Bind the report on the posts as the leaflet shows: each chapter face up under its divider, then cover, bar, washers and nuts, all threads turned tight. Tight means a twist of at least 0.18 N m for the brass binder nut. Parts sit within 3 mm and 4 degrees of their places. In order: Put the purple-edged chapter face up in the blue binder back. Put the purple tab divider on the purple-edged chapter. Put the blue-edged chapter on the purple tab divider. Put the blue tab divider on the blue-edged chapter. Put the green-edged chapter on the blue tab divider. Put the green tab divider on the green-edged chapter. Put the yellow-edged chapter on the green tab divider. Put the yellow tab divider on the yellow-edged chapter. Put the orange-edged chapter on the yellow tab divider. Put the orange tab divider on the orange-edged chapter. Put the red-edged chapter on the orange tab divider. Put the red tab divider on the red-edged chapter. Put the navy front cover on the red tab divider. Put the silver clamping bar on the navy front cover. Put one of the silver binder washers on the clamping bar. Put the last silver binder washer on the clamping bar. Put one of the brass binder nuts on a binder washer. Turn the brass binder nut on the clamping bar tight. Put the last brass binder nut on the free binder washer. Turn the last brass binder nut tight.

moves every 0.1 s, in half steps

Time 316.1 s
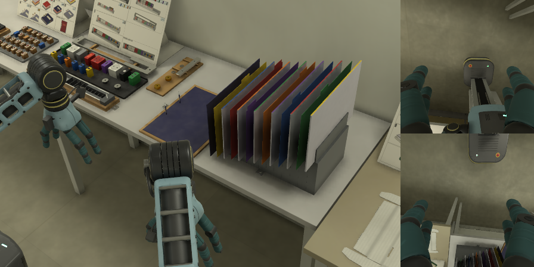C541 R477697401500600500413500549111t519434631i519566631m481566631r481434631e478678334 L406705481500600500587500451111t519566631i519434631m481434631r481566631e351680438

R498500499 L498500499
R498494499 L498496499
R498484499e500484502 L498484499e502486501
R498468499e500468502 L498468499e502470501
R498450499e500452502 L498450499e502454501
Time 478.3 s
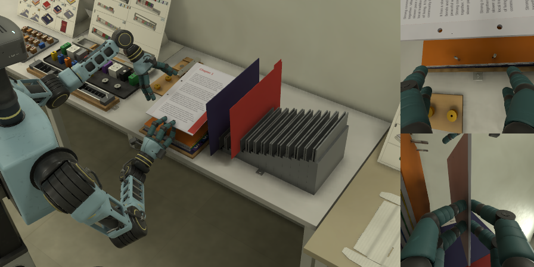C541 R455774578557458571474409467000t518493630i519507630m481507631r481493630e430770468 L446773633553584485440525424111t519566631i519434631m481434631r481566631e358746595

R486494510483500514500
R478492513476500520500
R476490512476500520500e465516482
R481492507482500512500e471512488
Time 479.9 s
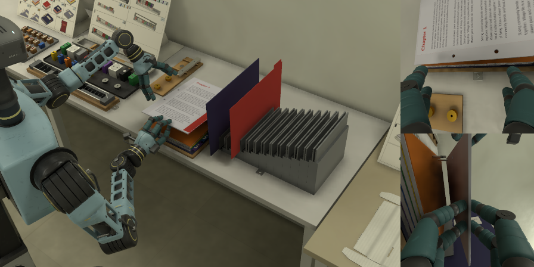C541 R451776582561481577488402485000t518493630i519507630m481507631r481493630e424773464 L446773633553584485440525424111t519566631i519434631m481434631r481566631e358746595

R500512498
R500514498500500500500
R499516496499500502500
R499516496493500506500
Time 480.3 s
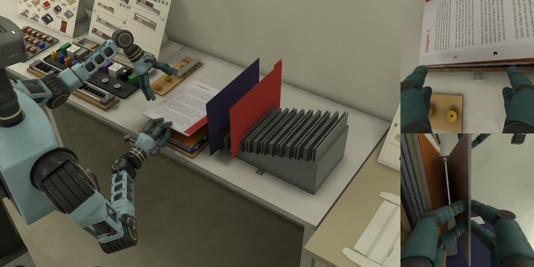C541 R451778582561482577489402486000t518493630i519507630m481507631r481493630e424772464 L446774633553584485440525424111t519566631i519434631m481434631r481566631e358746595

R499514496486500511500
R499510496481500515500
R499504496484500512500
hold
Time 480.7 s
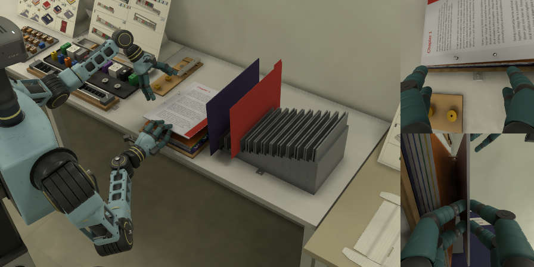C541 R451781582562494579496400495000t518493630i519507630m481506630r481493630e421773463 L446773633553584485440525424111t519566631i519434631m481434631r481566631e358746595

hold
hold
hold
R500498498488500509500t500515493i500470478m500468475r500527483
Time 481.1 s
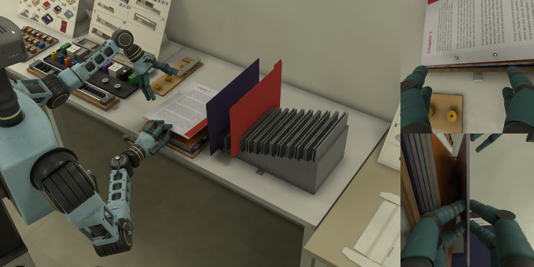C541 R451781582562495579497400496000t518493630i519507630m481506630r481493630e420774462 L446773633553584485440525424111t519566631i519434631m481434631r481566631e358746595

R501496498475500518500t500505498i500488494m500488493r500510495
R501496498467500526500t500499500i500501500m500501500r500499500
R501496498466500529500t500497500i500503500m500503500r500497500
R500500500464500529500t500497500i500504500m500504500r500497500
